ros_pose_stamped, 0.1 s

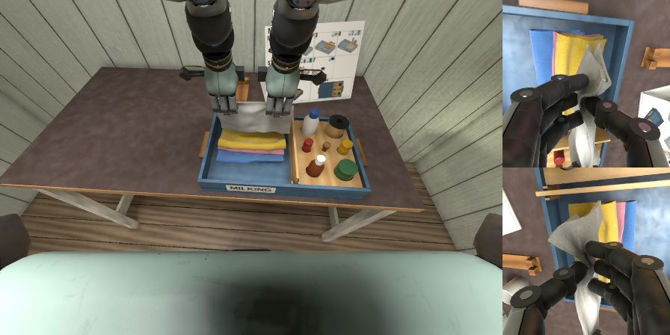R 548 -75 1022, 26 -1 -97, -97 6 -26, 5, tips 0 -8 143, 23 8 145, 0 15 147, -23 8 145. L 555 68 1023, 26 -1 -97, 96 -5 26, 4, tips 0 7 143, 23 -6 144, 0 -15 147, -23 -7 145. Base. Head 0 58. Camera 124 0 1368, 53 0 -85, 0 -100 0
right_pose: {position: {x: 0.5477, y: -0.0747, z: 1.0220}, orientation: {x: -0.680, y: 0.722, z: -0.093, w: 0.089}}
right_gripper: {position: 0.0052}
right_thumb: {thumb_x: 0.0000, thumb_y: -0.0081, thumb_z: 0.1432}
right_index: {index_x: 0.0230, index_y: 0.0081, index_z: 0.1450}
right_middle: {middle_x: 0.0000, middle_y: 0.0148, middle_z: 0.1470}
right_ring: {ring_x: -0.0230, ring_y: 0.0078, ring_z: 0.1447}
left_pose: {position: {x: 0.5550, y: 0.0677, z: 1.0227}, orientation: {x: 0.720, y: 0.682, z: 0.092, w: 0.091}}
left_gripper: {position: 0.0038}
left_thumb: {thumb_x: 0.0000, thumb_y: 0.0066, thumb_z: 0.1432}
left_index: {index_x: 0.0230, index_y: -0.0064, index_z: 0.1445}
left_middle: {middle_x: 0.0000, middle_y: -0.0149, middle_z: 0.1471}
left_ring: {ring_x: -0.0230, ring_y: -0.0068, ring_z: 0.1450}
base: {forward: 0.0000, left: 0.0000, turn_left: 0.000}
head: {pan: -0.001, tilt: 1.014}

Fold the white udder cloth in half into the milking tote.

right_pose: {position: {x: 0.5470, y: -0.0742, z: 1.0224}, orientation: {x: -0.680, y: 0.722, z: -0.093, w: 0.089}}
right_gripper: {position: 0.0000}
right_thumb: {thumb_x: 0.0000, thumb_y: -0.0014, thumb_z: 0.1401}
right_index: {index_x: 0.0230, index_y: 0.0067, index_z: 0.1444}
right_middle: {middle_x: 0.0000, middle_y: 0.0077, middle_z: 0.1446}
right_ring: {ring_x: -0.0230, ring_y: 0.0080, ring_z: 0.1442}
left_pose: {position: {x: 0.5546, y: 0.0681, z: 1.0230}, orientation: {x: 0.720, y: 0.682, z: 0.092, w: 0.092}}
left_gripper: {position: 0.0000}
left_thumb: {thumb_x: 0.0000, thumb_y: 0.0006, thumb_z: 0.1406}
left_index: {index_x: 0.0230, index_y: -0.0061, index_z: 0.1444}
left_middle: {middle_x: 0.0000, middle_y: -0.0061, middle_z: 0.1444}
left_ring: {ring_x: -0.0230, ring_y: -0.0053, ring_z: 0.1444}
base: {forward: 0.0002, left: 0.0004, turn_left: 0.000}
